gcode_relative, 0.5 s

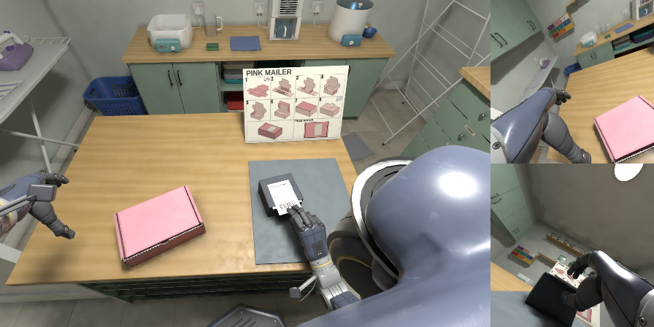R 280 -326 934, 94 -18 -29, 29 -6 96, 33, tips 15 23 125, 23 71 126, 6 71 125, -10 40 66, -21 39 60. L 479 155 1167, 12 -15 -98, -99 6 -13, 96, tips 15 16 120, 21 -110 122, 4 -111 123, -12 -111 120, -28 -108 99. Base. Head -32 52. Camera 95 -40 1592, 52 -33 -79, -53 -85 0

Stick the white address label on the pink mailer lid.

T1 G91 G1 X11.5 Y-4.2 Z-0.9 A0.0 B0.0 C0.0 S28.6
T1 M100 (thumb) 0.1 2.0 0.2
T1 M100 (index) 0.0 -3.6 0.0
T1 M100 (middle) 0.0 -1.5 0.2
